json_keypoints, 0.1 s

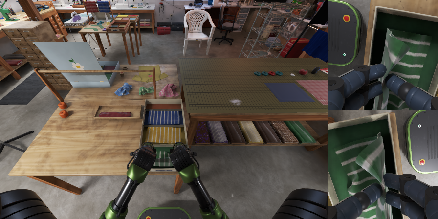R 391 -75 146, 4 0 -100, -100 7 -4, 0, tips 0 -9 143, 12 8 145, -12 8 145. L 392 82 145, 4 0 -100, 100 7 4, 0, tips 0 11 143, 12 -5 145, -12 -5 145. Base. Head 0 48. Camera 110 0 881, 67 0 -74, 0 -100 0
{"right": {"points": [385.8, -74.8, 265.6, 400.8, -75.5, 146.1, 380.9, -74.0, 145.3], "thumb": [0.0, -9.3, 143.4], "index": [11.5, 7.6, 145.1], "middle": [-11.5, 7.6, 145.2]}, "left": {"points": [386.7, 82.0, 265.1, 401.5, 83.1, 145.6, 381.6, 81.7, 144.8], "thumb": [0.0, 10.8, 143.3], "index": [11.5, -5.1, 145.2], "middle": [-11.5, -5.1, 145.4]}, "base": [0.0, 0.0, 0.000], "head": [-0.001, 0.837]}

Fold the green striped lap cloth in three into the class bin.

{"right": {"points": [380.2, -75.5, 259.7, 394.1, -76.3, 140.1, 374.1, -74.8, 139.4], "thumb": [0.0, -7.8, 143.0], "index": [11.5, 6.8, 145.0], "middle": [-11.5, 6.2, 144.5]}, "left": {"points": [381.2, 81.8, 259.3, 395.1, 82.9, 139.7, 375.2, 81.6, 139.1], "thumb": [0.0, 9.0, 142.6], "index": [11.5, -3.8, 144.5], "middle": [-11.5, -4.4, 144.7]}, "base": [0.0, -0.2, 0.000], "head": [-0.004, 0.837]}
